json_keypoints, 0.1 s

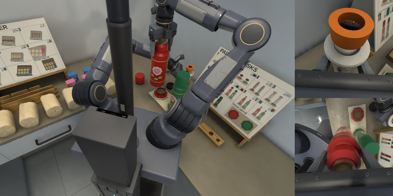R 308 -46 434, 0 -1 -100, 71 -70 0, 78. L 537 -214 129, 5 -80 -60, -100 -6 0, 55. Base. Camera -345 -141 819, 67 15 -73, 26 -96 4
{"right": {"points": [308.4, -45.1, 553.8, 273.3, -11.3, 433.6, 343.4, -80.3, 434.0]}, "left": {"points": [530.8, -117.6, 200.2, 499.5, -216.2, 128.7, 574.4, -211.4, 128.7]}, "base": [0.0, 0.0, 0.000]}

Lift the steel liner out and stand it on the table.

{"right": {"points": [308.4, -44.9, 554.3, 277.5, -15.4, 434.2, 339.1, -76.0, 434.5]}, "left": {"points": [530.7, -118.1, 186.8, 482.1, -217.9, 115.4, 591.9, -210.7, 115.3]}}
